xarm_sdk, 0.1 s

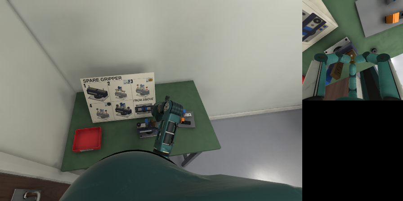R 421 -189 107, -1 0 -100, -96 -30 1, 15, tips 0 -15 137, 13 7 137, -15 9 137. Base. Camera 98 -23 845, 54 -18 -82, -32 -95 0
arm.set_servo_cartesian([420.8, -188.9, 107.0, 179.7, 0.0, -72.8])
arm.set_gripper_position(85)
arm.move_thumb(0.0, -15.0, 136.5)
arm.move_index(12.9, 7.4, 137.5)
arm.move_middle(-14.7, 8.5, 136.9)
base.move(0.0, 0.0, 0.0)

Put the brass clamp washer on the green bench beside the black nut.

arm.set_servo_cartesian([407.7, -208.8, 101.0, 179.7, 0.0, -79.3])
arm.set_gripper_position(0)
arm.move_thumb(0.0, -8.8, 132.6)
arm.move_index(2.0, 1.5, 129.8)
arm.move_middle(-4.8, 2.5, 130.1)
